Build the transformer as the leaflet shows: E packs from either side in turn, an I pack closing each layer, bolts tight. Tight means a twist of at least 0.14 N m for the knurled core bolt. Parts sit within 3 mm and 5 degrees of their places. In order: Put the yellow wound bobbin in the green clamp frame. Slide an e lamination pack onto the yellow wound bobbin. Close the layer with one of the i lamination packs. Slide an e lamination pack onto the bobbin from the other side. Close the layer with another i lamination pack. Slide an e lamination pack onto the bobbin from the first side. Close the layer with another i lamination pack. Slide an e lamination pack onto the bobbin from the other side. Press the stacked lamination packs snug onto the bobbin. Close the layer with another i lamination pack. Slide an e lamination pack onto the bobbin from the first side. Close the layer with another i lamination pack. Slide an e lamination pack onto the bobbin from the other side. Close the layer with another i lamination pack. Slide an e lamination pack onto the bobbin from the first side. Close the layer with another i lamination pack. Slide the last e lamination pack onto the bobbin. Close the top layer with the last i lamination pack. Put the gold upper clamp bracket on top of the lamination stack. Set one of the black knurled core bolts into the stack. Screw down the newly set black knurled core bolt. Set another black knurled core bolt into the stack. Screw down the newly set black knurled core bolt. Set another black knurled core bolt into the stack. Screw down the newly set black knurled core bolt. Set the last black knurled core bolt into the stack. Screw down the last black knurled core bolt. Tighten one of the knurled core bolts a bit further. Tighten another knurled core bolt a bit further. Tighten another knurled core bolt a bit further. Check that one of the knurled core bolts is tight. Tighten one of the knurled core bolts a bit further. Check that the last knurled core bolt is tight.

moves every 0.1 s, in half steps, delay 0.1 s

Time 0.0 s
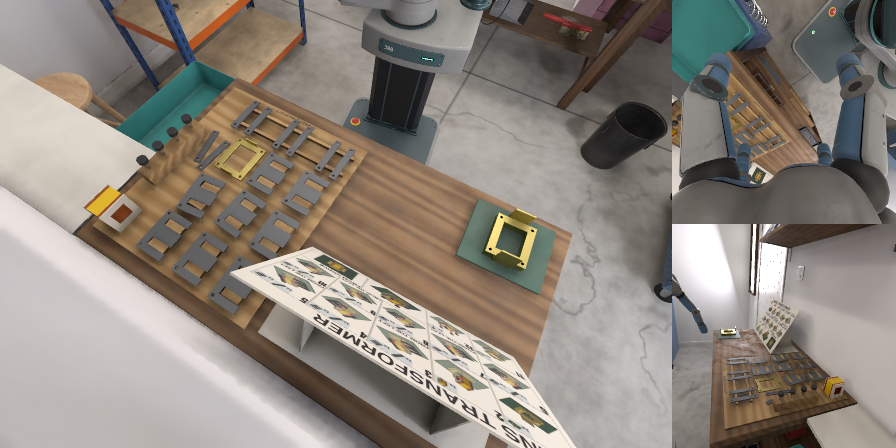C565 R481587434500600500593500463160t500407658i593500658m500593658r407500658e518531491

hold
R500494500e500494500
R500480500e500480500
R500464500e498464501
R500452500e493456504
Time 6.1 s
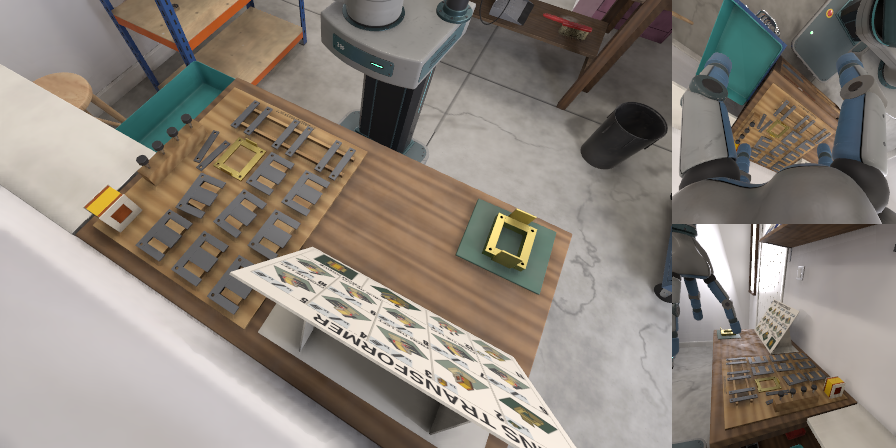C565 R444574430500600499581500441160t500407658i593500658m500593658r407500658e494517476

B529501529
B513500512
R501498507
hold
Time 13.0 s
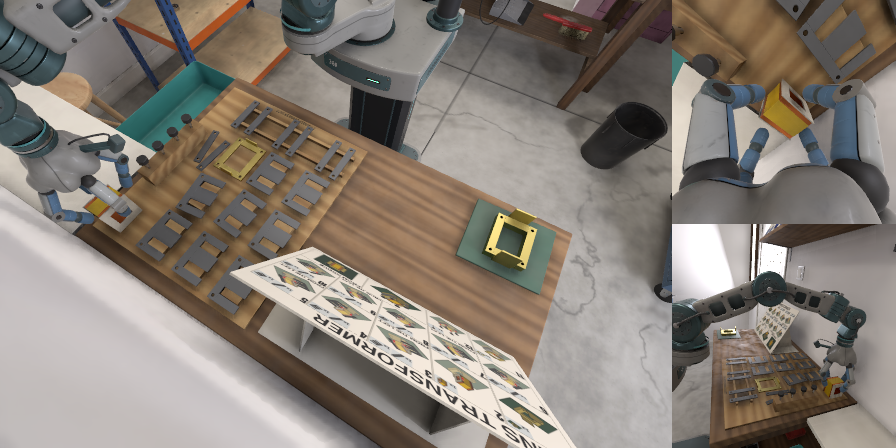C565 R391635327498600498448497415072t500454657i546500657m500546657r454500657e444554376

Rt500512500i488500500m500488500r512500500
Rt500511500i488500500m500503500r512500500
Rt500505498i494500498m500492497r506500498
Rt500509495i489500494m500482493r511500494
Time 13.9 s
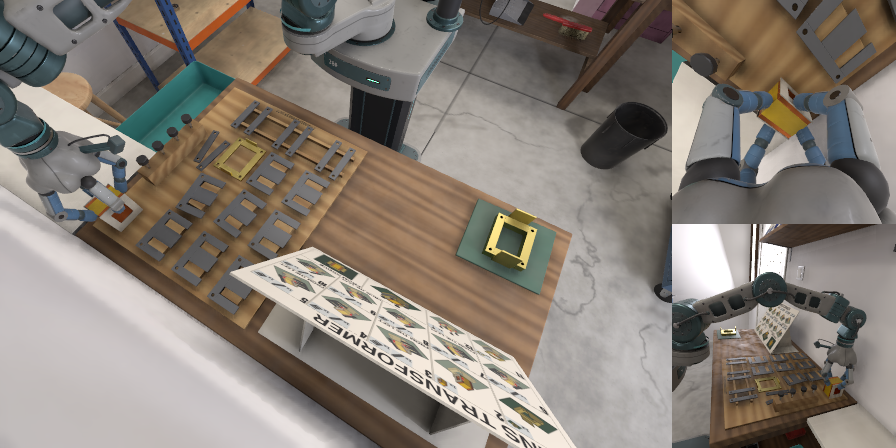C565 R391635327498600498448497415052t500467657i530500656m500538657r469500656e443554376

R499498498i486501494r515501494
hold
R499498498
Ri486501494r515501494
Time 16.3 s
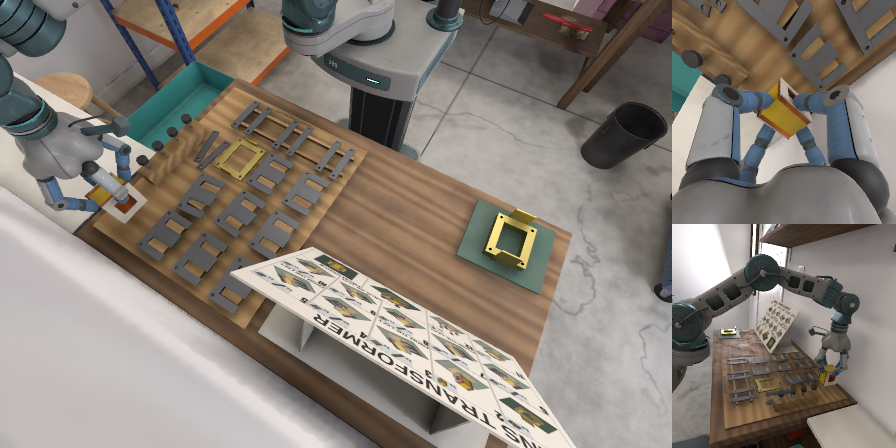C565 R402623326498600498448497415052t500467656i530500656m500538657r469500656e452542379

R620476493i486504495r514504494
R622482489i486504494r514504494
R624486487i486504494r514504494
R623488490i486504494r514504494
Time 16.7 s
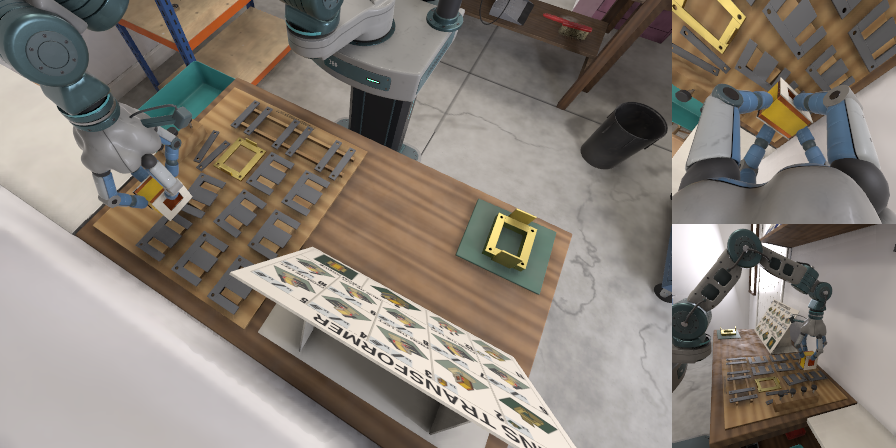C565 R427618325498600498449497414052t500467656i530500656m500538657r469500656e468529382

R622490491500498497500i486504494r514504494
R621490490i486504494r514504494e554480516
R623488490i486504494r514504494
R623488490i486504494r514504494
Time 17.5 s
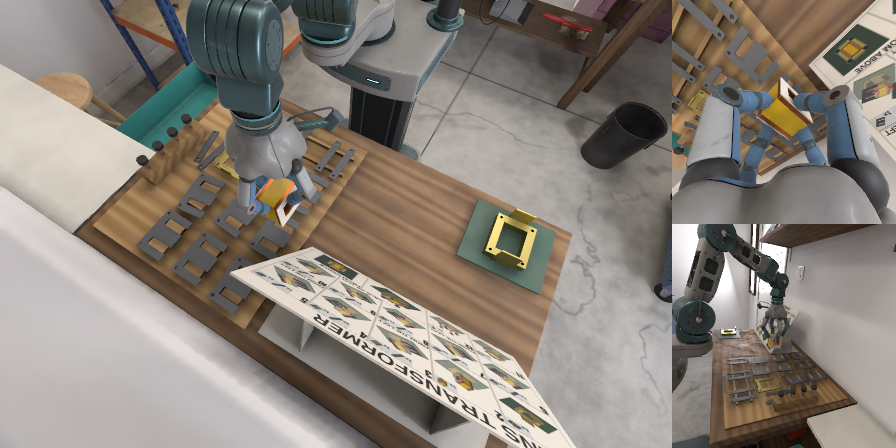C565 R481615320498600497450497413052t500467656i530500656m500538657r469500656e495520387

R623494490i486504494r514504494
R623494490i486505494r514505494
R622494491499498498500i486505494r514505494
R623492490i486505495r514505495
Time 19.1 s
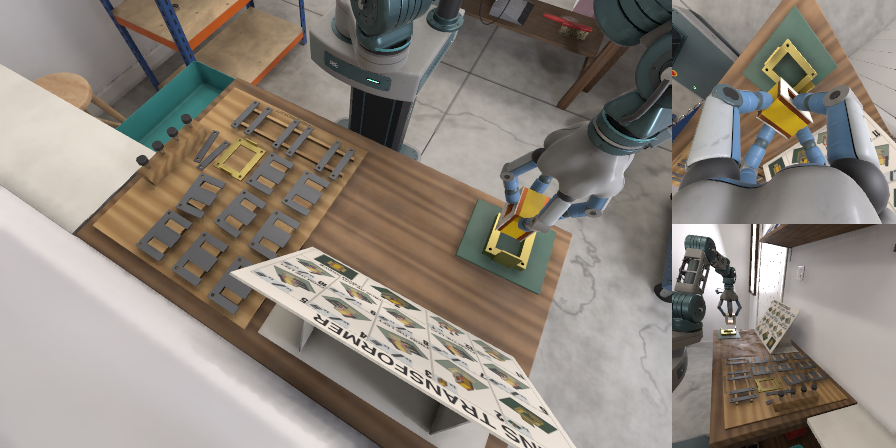C565 R586614313498600498452497413052t500467656i530500656m500538657r470500656e548528372

R516550497i486505494r513505495
R503546500i486506494r513506495
R498532501500498500500i486506494r513506495
R497518500i487506494r513506495
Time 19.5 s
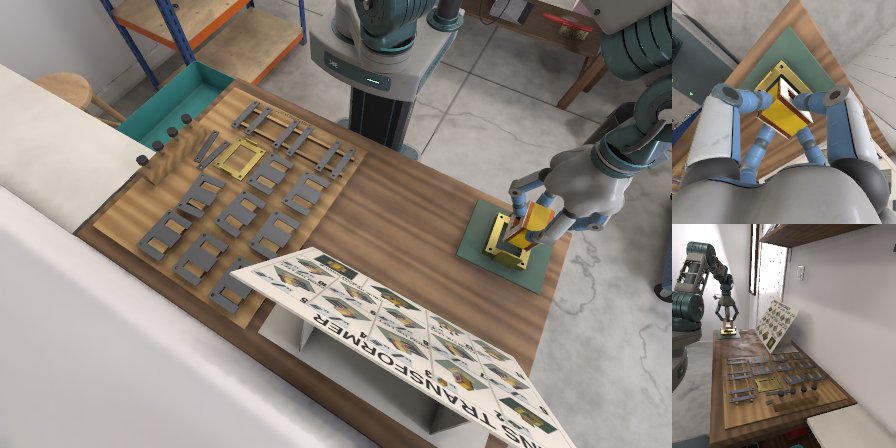C565 R592625312498600497452497412052t500467656i530500656m500538657r470500656e554533368

Ri487506494r513506495
Ri487506494r513506495
R498496501i487506495r513506495
Ri487506495r513506495
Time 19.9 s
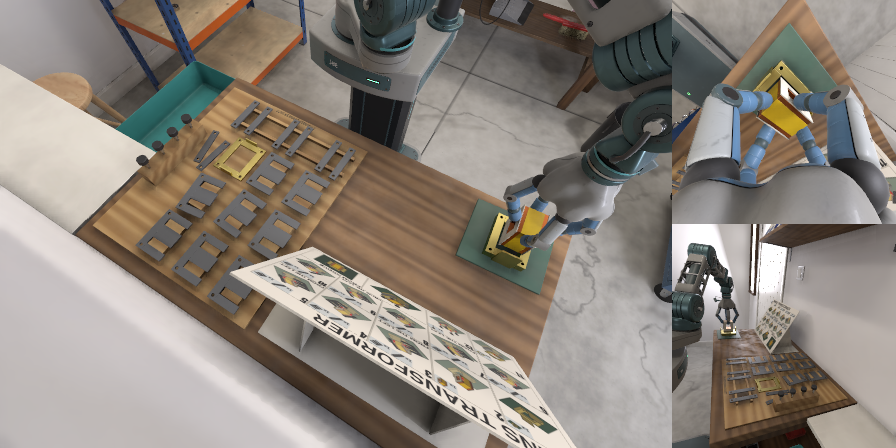C565 R591628312498600497452497412052t500467656i530500656m500538657r470500656e554533368

Ri487506495r513506495
Ri487506495r513506495
R500498500i487506495r513506495
R502502499497502500500i487506495r513506495
R502506499i487506495r513506495
R500506500i487506495r513506495
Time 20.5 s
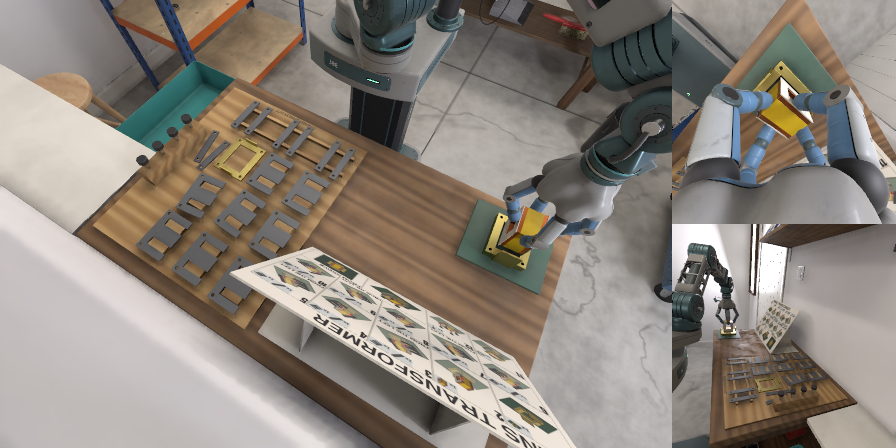C565 R591628312498600497452496412052t500467656i531500656m500538657r470500656e554534368

R498502501i487506495r513506495
R497500500i487506495r513506495
Ri487506495r513506496
Rt500509497i487506495r513507496
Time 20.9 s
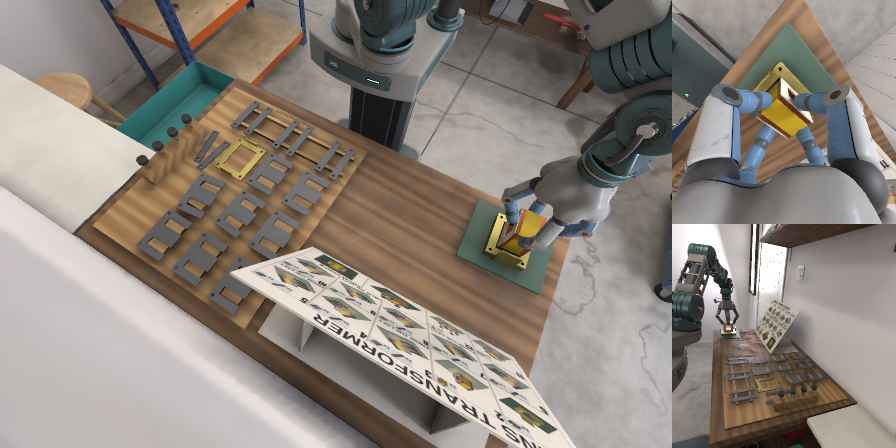C565 R591630312498600496452496413052t500467656i531500656m500538657r470500656e554534367

R500498500i487507495r513507495
R501498502i487507495r513507495
R503498503i487507495r513507495
R500498503i487507495r513507495
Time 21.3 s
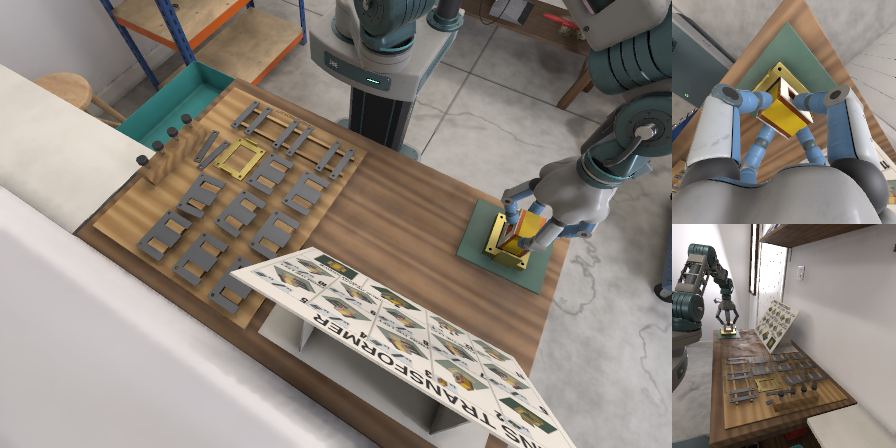C565 R591630312498600496452496413052t500467656i531500656m500538657r470500656e554534367

Ri487507495r513507495
R497500500i487507495r513507495
R500504500i487507495m500474489r513507495
R500508500i487507495r513507495
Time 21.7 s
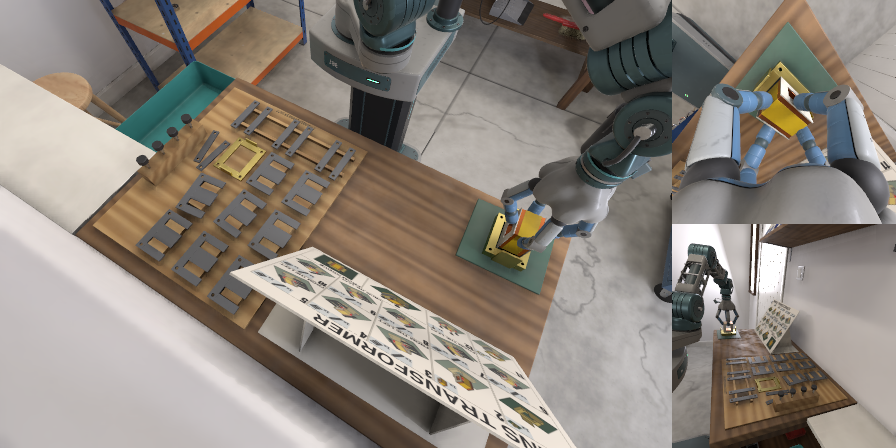C565 R591630312499600496452496413052t500467656i530500656m500538657r470500656e554534367

R500512500i487507495r513507494
R500496500i488507496r513507495
Ri488507496r513507495
R500498500i487507496r513507495
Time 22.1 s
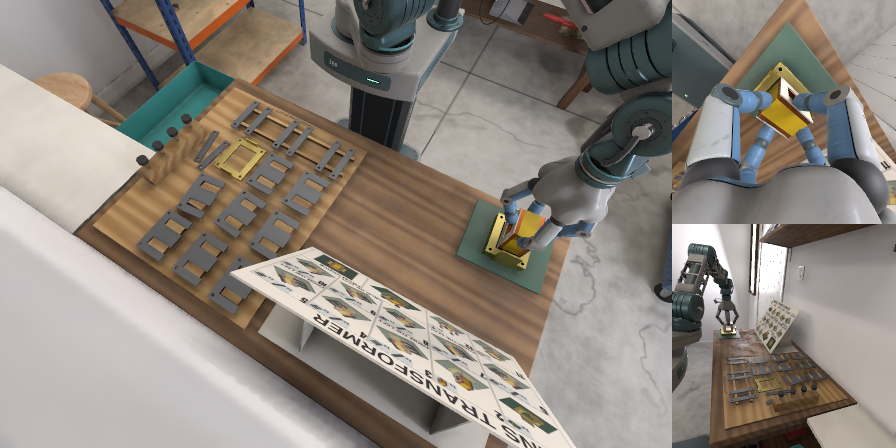C565 R591630312499600496452496413052t500466656i530500656m500538657r469500656e554534367

Ri487507495r513507495
Ri487507495r513507495
Ri487507495r513507495
Ri487507495r513507495
R500496500i487507495r513507495
R498492501i487507495r513507495
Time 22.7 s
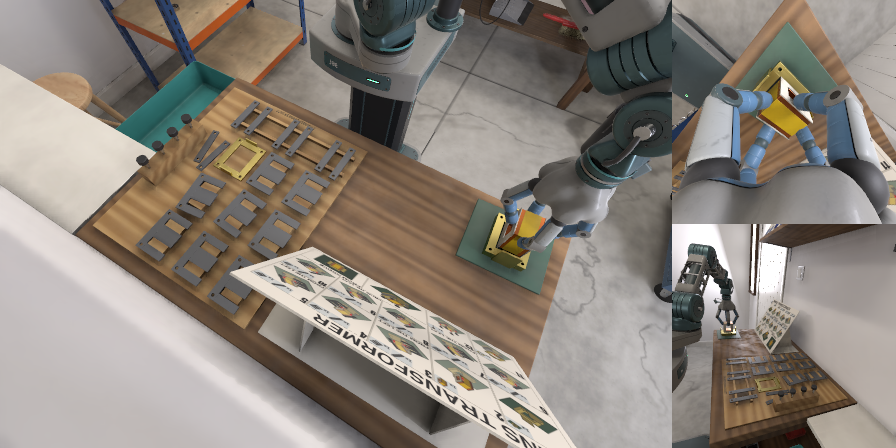C565 R591630312499600496452496413052t500466656i530500656m500538657r469500656e554534367

R498488501i487507495r513507495
R498488501i487507495r513507495
R500490500i487507495r513507495
R500492500i487507495r513507495
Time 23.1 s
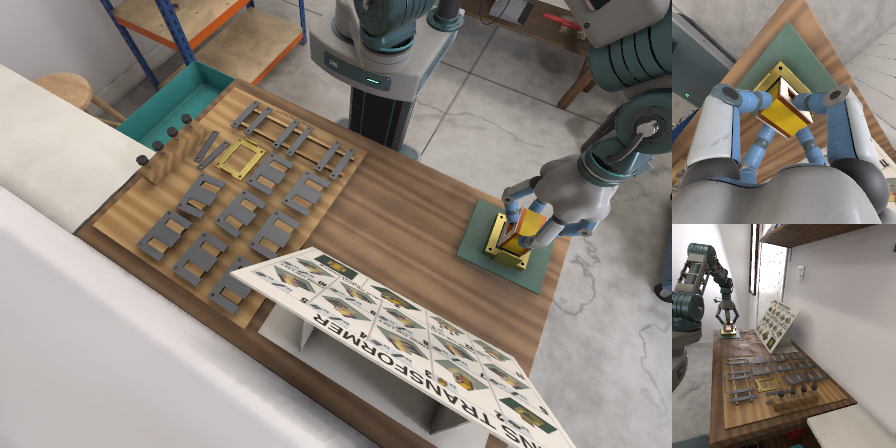C565 R591629312498600496452496413052t500466656i530500656m500538657r469500656e554533368

Ri487507495r513507495
Ri487507495r513507495
Ri487507495r513507495
Ri487507495r513507495
R500498500501500502500i487507495r513507495
R500502500i487507495r513507495
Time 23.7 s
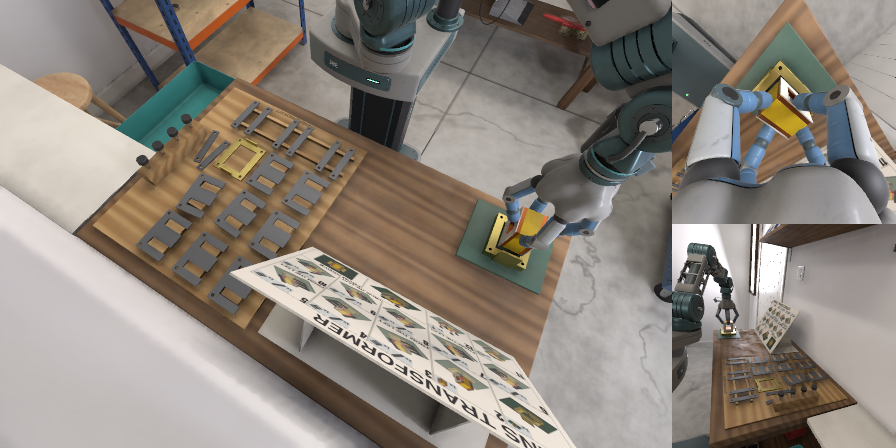C565 R591628312498600496452496413052t500466656i530500656m500538657r469500656e554533368

R502504499501500502500i487507495r513507495
R500504500i487507495r513507495
R498502501i487507495r513507495
R496500501i487507495r513507495
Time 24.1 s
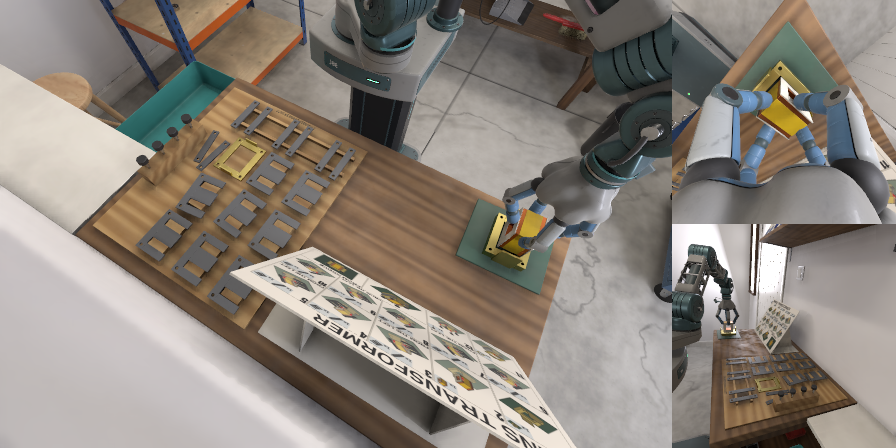C565 R591630312497600497452496413052t500466656i530500656m500538657r469500656e555534367

R497498500i487507495r513507495
R502498499i487507495r513507495
Ri487506495r513507495
R503498503i487506495r513507495
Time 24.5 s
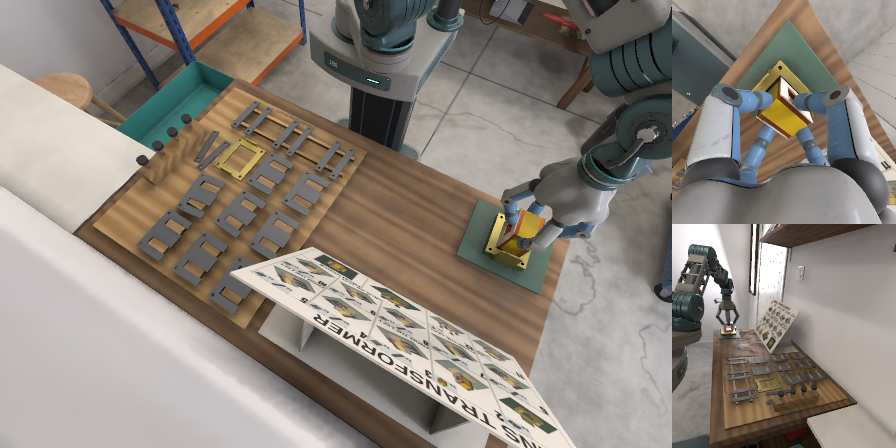C565 R591630311497600497452496413052t500466656i530500656m500538657r469500656e555535367

Ri487506495r513507495
R500498503i487506495r513507495
R497500503i487506495r513507495
R497500500i487506495r513507495
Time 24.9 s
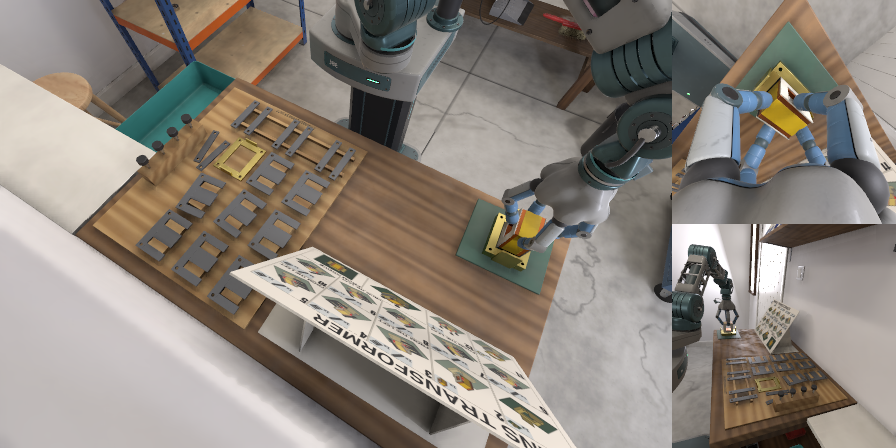C565 R591630312497600497452496412052t500466656i530500656m500538657r469500656e555535367

R499502498i487506495r513507495
R499506498i487506495r513507495
R500508500i487506495r513507495
R500508500i487506495r513507495
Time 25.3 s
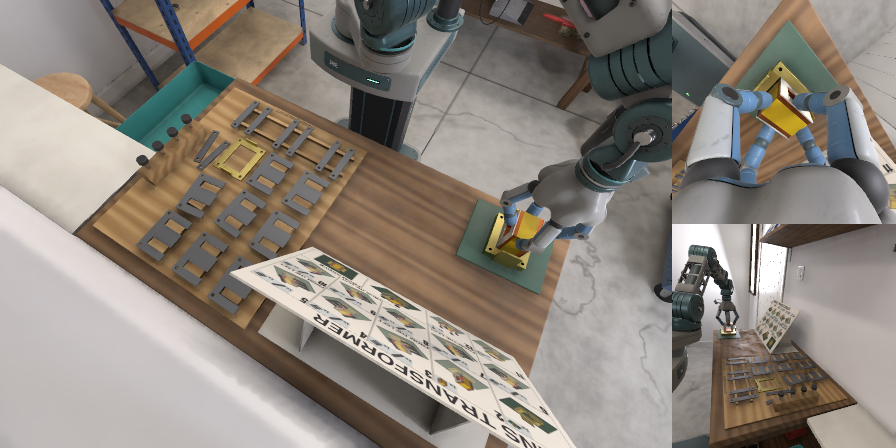C565 R591632312497600497452496413052t500466656i530500656m500538657r469500656e555535366

R500508500i487506495r513507495
R498508501i487506495r513507494
R498504501i487506495r513507494
R498500501i487506495r513507495
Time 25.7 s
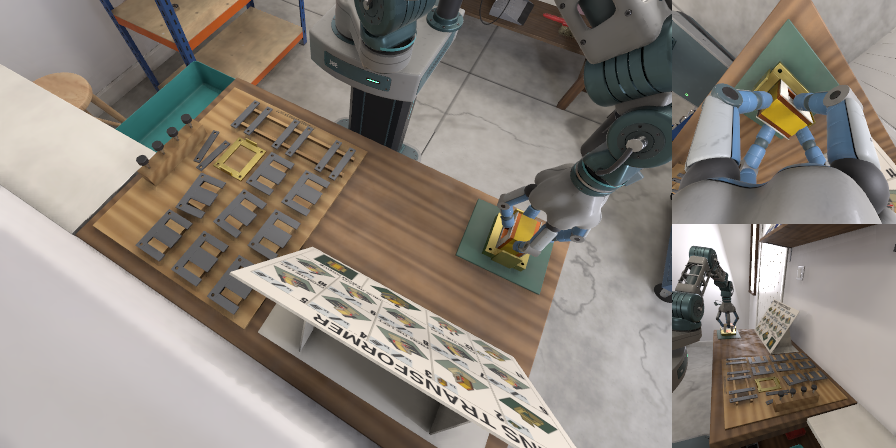C565 R591634312497600497452496413052t500466656i530500656m500538657r469500656e556536366

Ri487506495r513507495
Ri487506495r513507495
Ri487506495r513507495
R500500500t500505498i493503497m500485495r507503497
Rt500501500i499500500m500499500r501500500
Rt500498500i502500500m500502500r498500500
Rt500496500i504500500m500504500r496500500
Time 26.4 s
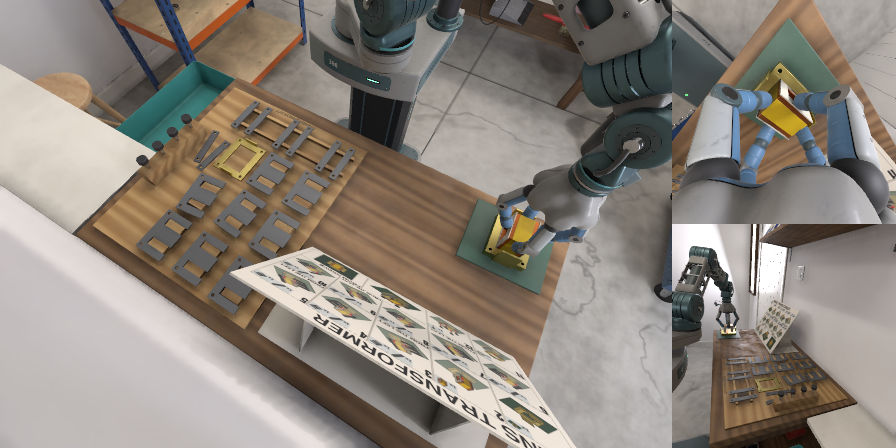C565 R591635312497600497452496413054t500465657i531500656m500539657r468500656e556536365

Rt500490500i512500500m500509500r488500500
Rt500490501i514500501m500510500r487500501
Ri511500501m500504500
hold
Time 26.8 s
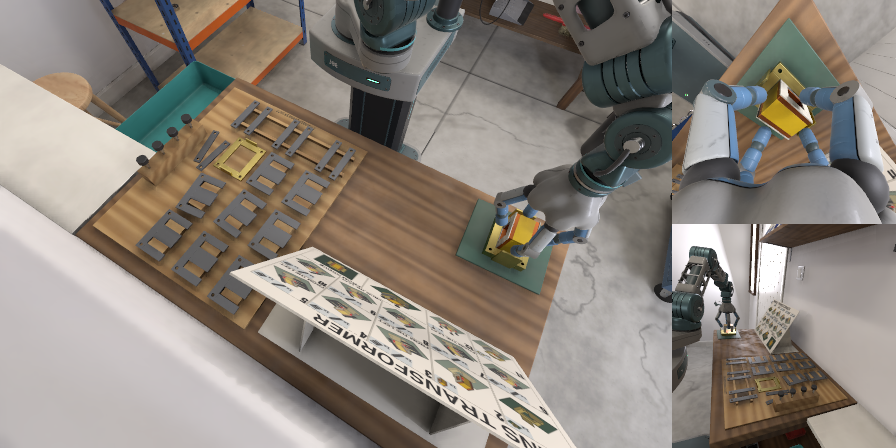C565 R591635312497600497452496413073t500456657i543500657m500547657r457500657e556536366

Rt500498500
Rt500498500
Rt500497500
R501496502r499500500
R501486502t500497501
R501472502
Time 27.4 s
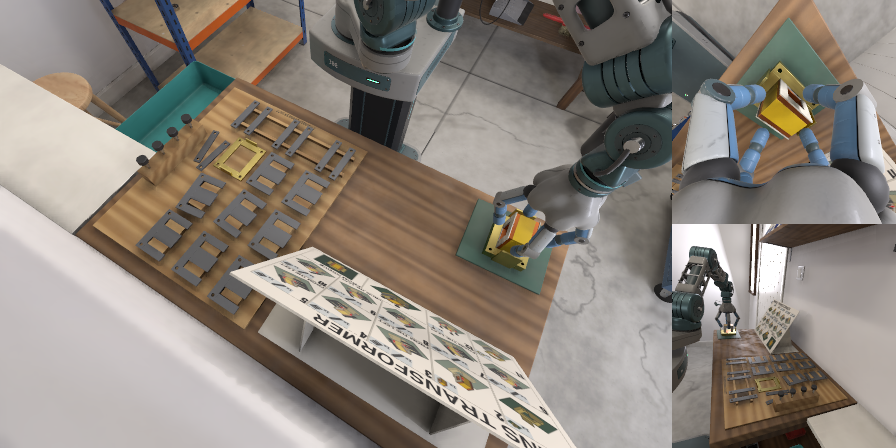C565 R591634311497600497452496413074t500454657i546500657m500547657r454500657e556536366

R498468501t500501500
R500472500
R500482500
R500492500
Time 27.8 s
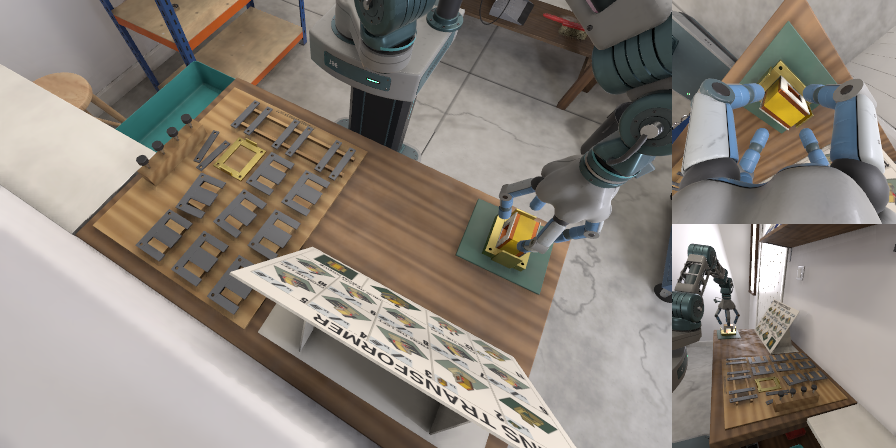C565 R591629312497600497452496413075t500453657i546500657m500547657r454500657e555534367

hold
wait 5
Rt500498501i504500501m500501501r497500501
Rt500488503i516500502m500512503r484500502
Rt500474504i545500500m500529504r454500500
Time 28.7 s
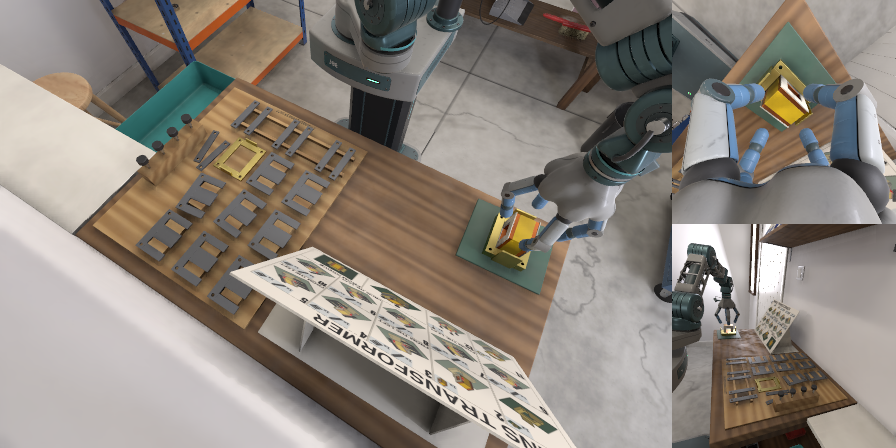C565 R591628312497600497452496413076t500452658i548500658m500548658r452500658e555534368

Rt500465501i561500489m500539501r438500489
Rt500468498i553500485m500536497r447500485
Rt500478496i537500481r467500484
Ri520500487r484500489
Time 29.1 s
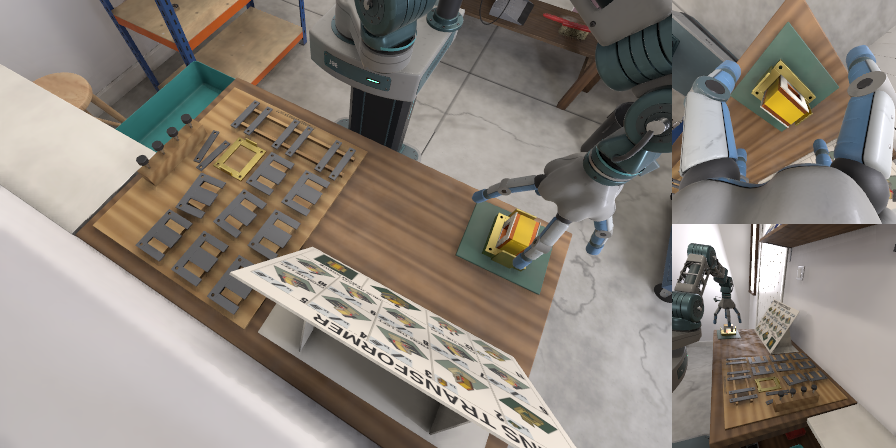C565 R591628312497600497452496413160t500411659i612500647m500590659r388500648e555534368

Ri512500491r489500491
Rr492500494
R496498501t500510500m500490500
R488490502t500512500m500488500
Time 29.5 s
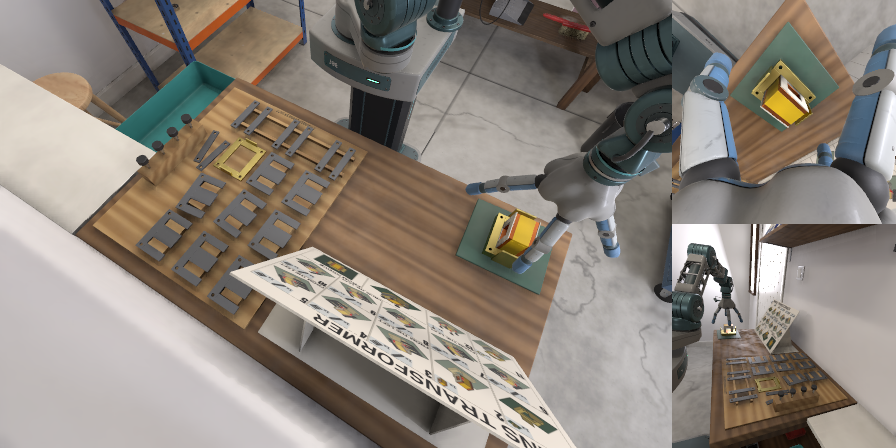C565 R591628312497600497452496413160t500407658i624500638m500593658r377500639e555534368

R470482504502498499500t500511499
R443476505t500510499m500490499
R417478508500498500500t500511500m500490500
R395484510500496500500t500512500m500489499
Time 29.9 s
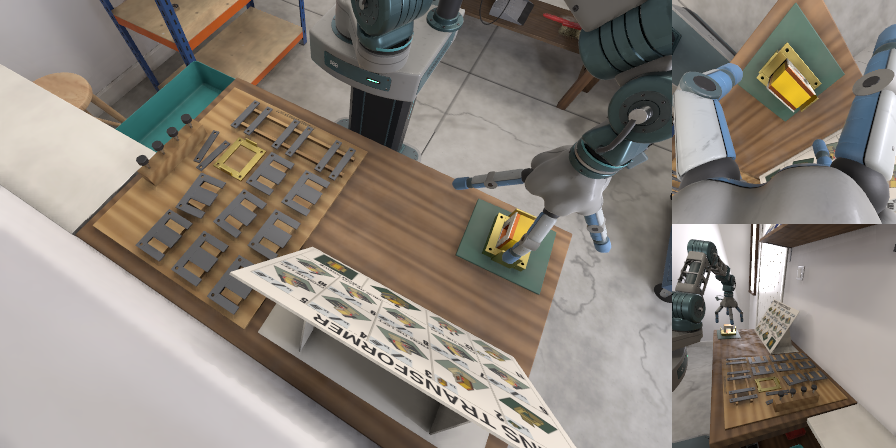C565 R582624313498600498453497412137t500423657i624500638m500579658r376500638e549531369

R384492512500496500500t500512500m500489500
R379498510503496500500t500512500m500489500
R378502509503496500500t500512500m500488500
R378502509501496502500t500512500m500489500
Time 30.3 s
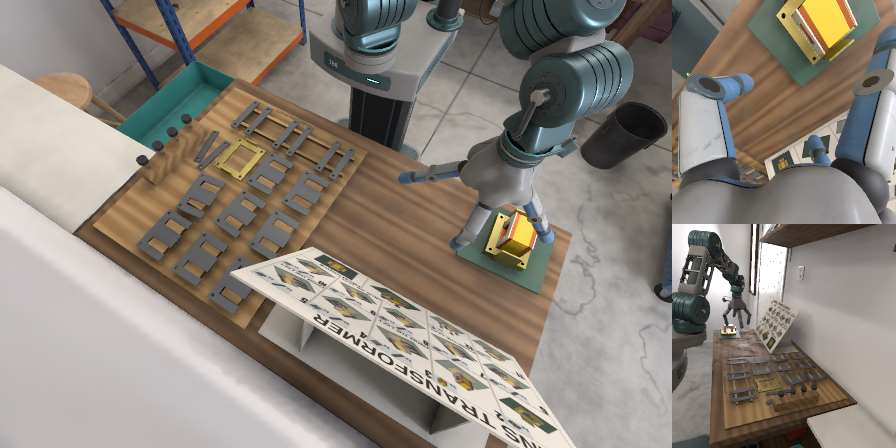C565 R557622315498600498456497410108t500438657i624500638m500566658r376500638e534524374

R377500507500496500500t500505500m500489500
R377500504t500505500m500495500
R379502503503498500500m500495500
R380502504503496500500
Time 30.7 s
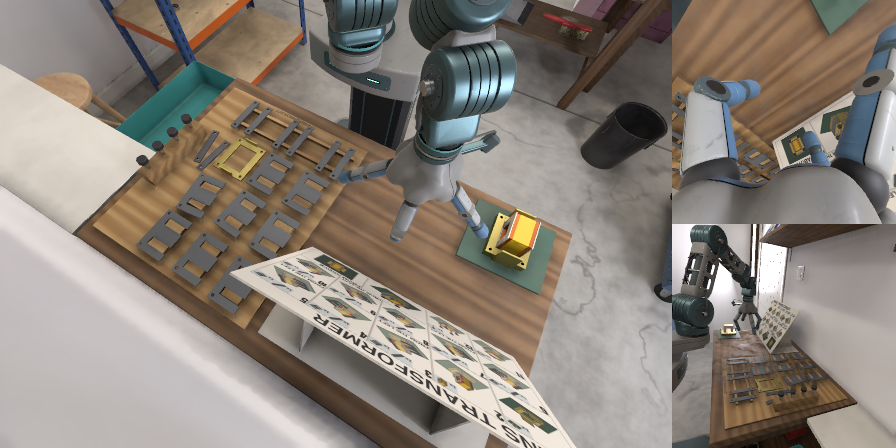C565 R531623316499600498458497409089t500447658i624500638m500555658r376500638e519522379

R383502508500496500500t500510498i498500502m500484497r502500502
R381502512500496500500t500503499i499500500m500495499r500500499
R379502513501494502500t500498500i500500499m500501500
R381502512503494500500t500495501i501500499m500505501
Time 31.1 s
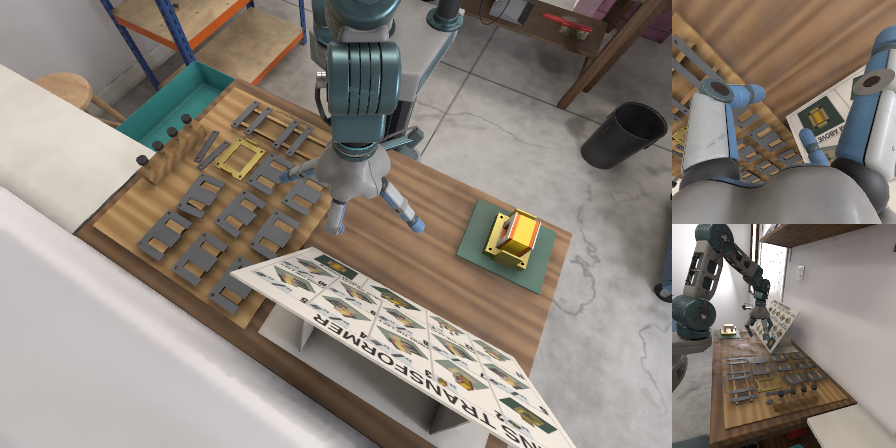C565 R505623318499600498462498408074t500453656i623500639m500546656r377500639e506521381

R381504512502494499500
R379506510500496500500
R379506506
R379508497
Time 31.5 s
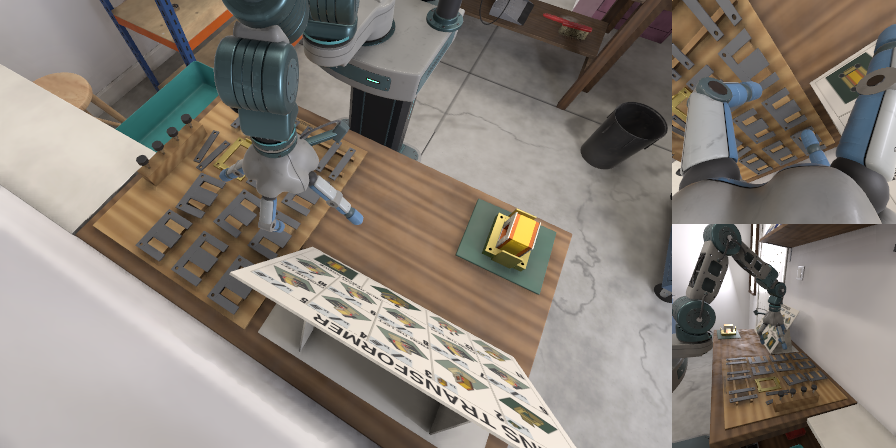C565 R479624320500600499466499406082t500449657i624500638m500550657r376500638e494522382

R381512486501504502500
R384516471500508500500
R391522457500512500500
R399528448500516500500
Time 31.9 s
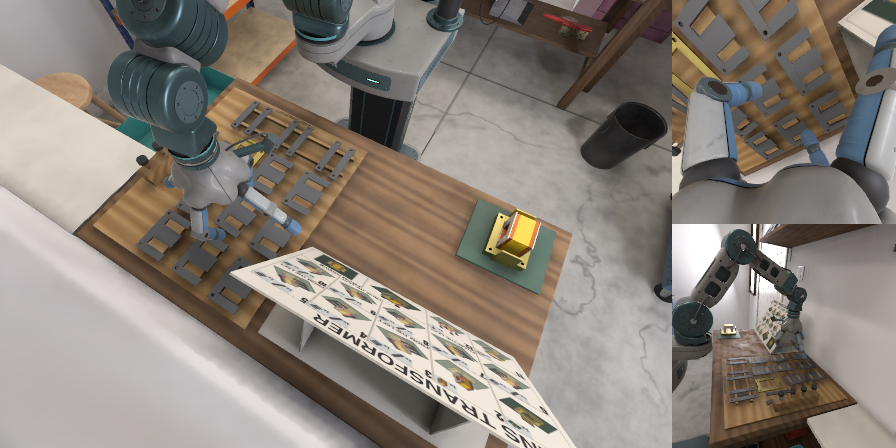C565 R453627316500600500462500408082t500449657i624500638m500550657r376500638e481528376

R418536446498518501500
R438544449498516501500
R460540460498512501500
R480530472498508501500
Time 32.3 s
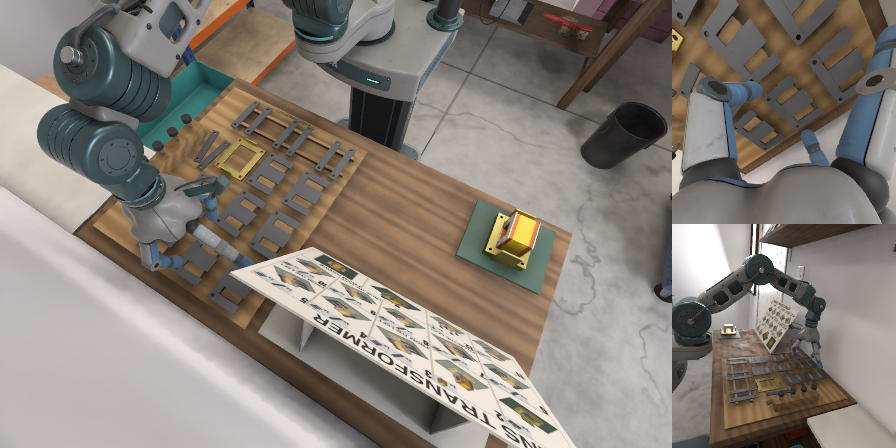C565 R436635306501600501451501413082t500449657i624500638m500550657r376500638e469542365

R494516487
R501506494
hold
hold
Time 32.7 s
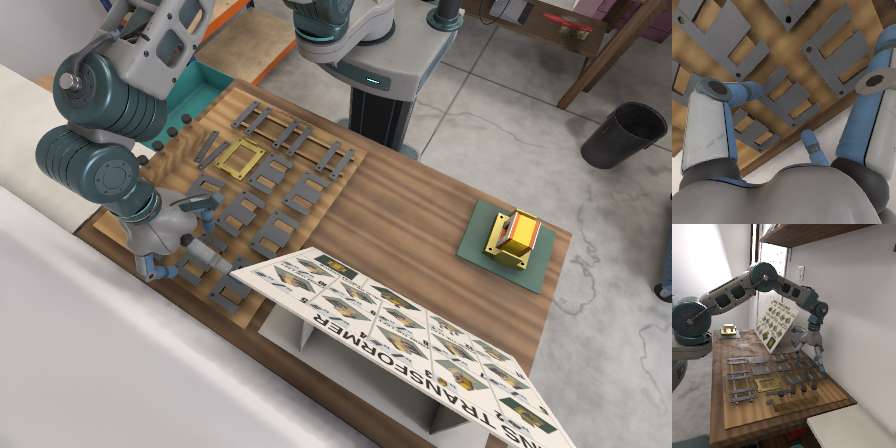C565 R434638303501600500449501414082t500449657i624500638m500550657r376500638e467547362

hold
hold
R500506497
R500514497498502501500
R502524496
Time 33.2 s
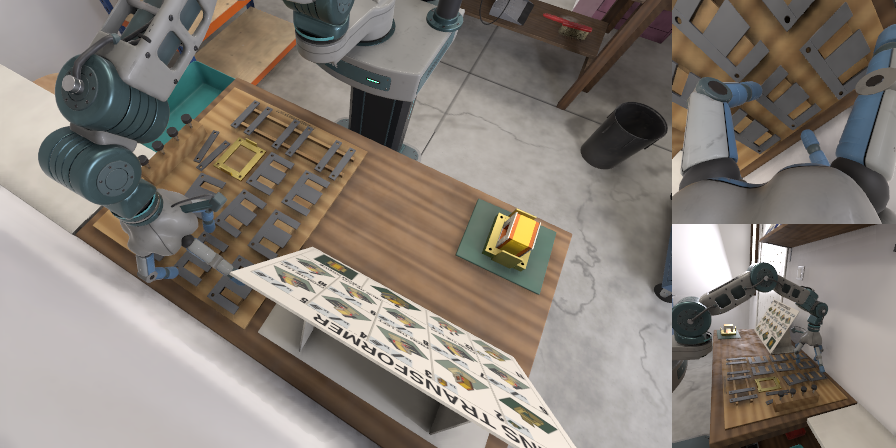C565 R435639303500600500449500414082t500449657i624500638m500550657r376500638e467547361

R503528497500502500500
R502524499
R500516500
hold
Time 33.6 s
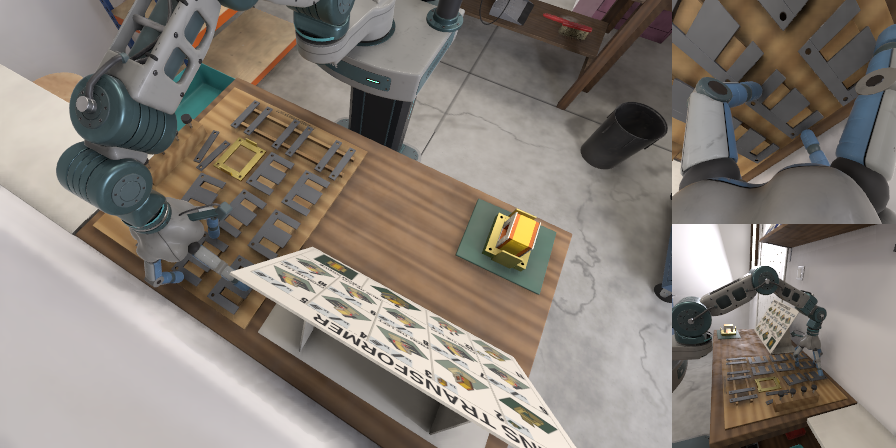C565 R435645302500600500448500415082t500449657i624500638m500550657r376500638e467549360

Rm500501500
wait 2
Rt500512500m500489500
hold
Rt500512500m500488500
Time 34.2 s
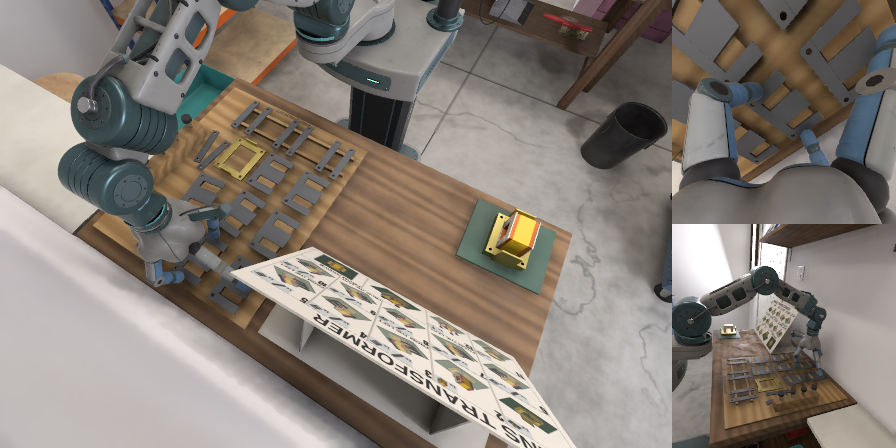C565 R435644302500600500448500415072t500455658i624500638m500546657r376500638e467550360

Rt500501500m500499500
Rt500513496i497500503m500481495r502500502
Rt500525490i493500506m500463485r505500504
R500504500t500534485m500451475r507500506
Ri493500505r507500506
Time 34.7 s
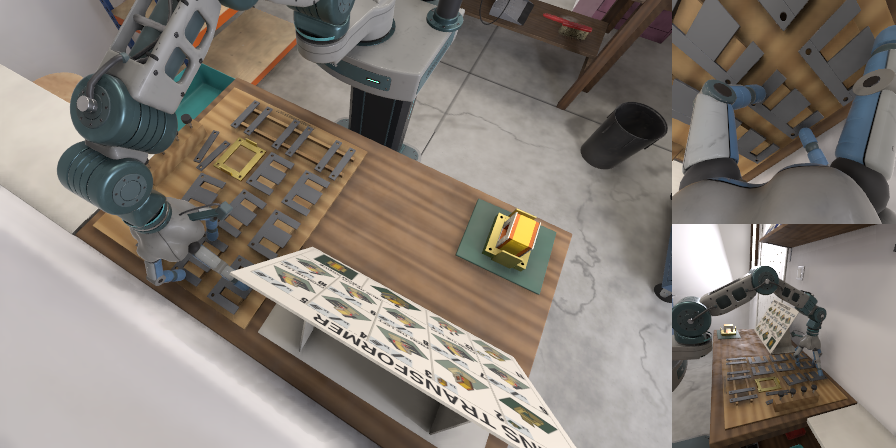C565 R435644302500600500448500415072t500455658i622500640m500546658r378500640e467550360

Rt500534486i493500505r507500505
Rt500532489i509500492
hold
hold
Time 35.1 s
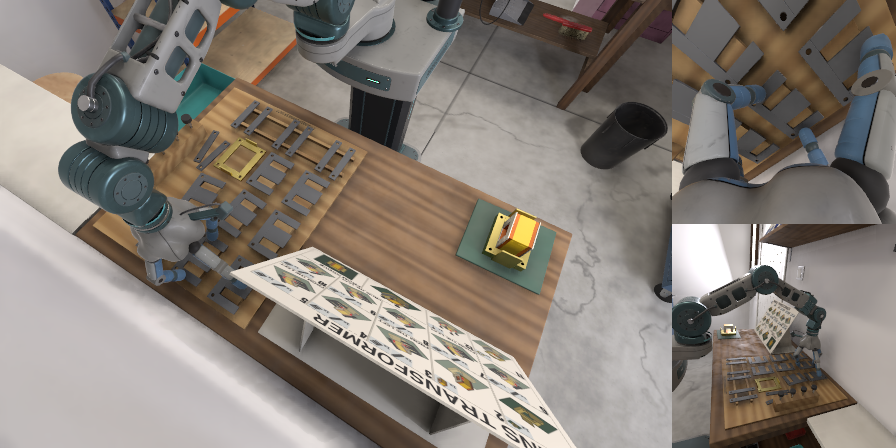C565 R435644302500600499448499415072t500455657i616500645m500546658r386500646e467549360

hold
hold
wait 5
R500496500
R501490502
